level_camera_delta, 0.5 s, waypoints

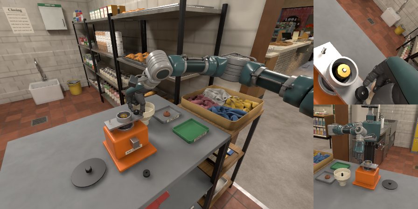R -86 300 497, 0 100 0, -81 0 59, 19, tips 15 23 124, 15 70 125, 6 44 74, -10 40 66, -21 39 59. Base. Camera 467, 0 48 88, 100 1 0

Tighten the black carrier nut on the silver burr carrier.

R500500500500500500481t501518496i502480496m500500497r500500497l500500498 B500500500
